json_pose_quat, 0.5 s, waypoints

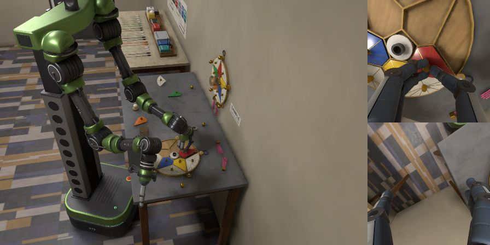R 520 -451 972, 0 0 -100, 0 100 0, 126, tips 0 -75 146, 12 74 147, -12 74 147. L 609 -29 858, 0 0 -100, 63 78 0, 0, tips 0 9 144, 12 -9 147, -12 -7 146. Base. Camera 839 -1263 2110, -15 75 -64, 97 23 4
{"right": {"position": [0.520, -0.451, 0.972], "rotation": [0.002, -0.002, -1.000, -0.001], "gripper": 0.126, "thumb": [0.000, -0.075, 0.146], "index": [0.012, 0.074, 0.147], "middle": [-0.012, 0.074, 0.147]}, "left": {"position": [0.609, -0.029, 0.858], "rotation": [0.002, 0.334, 0.943, 0.000], "gripper": 0.000, "thumb": [0.000, 0.009, 0.144], "index": [0.012, -0.009, 0.147], "middle": [-0.012, -0.007, 0.146]}, "base": [0.000, 0.000, 0.000]}

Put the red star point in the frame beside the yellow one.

{"right": {"rotation": [0.002, -0.002, -1.000, 0.000]}, "left": {"position": [0.611, -0.027, 0.847], "rotation": [-0.003, 0.346, 0.938, 0.000], "thumb": [0.000, -0.004, 0.138], "index": [0.012, 0.003, 0.141], "middle": [-0.012, 0.004, 0.142]}}
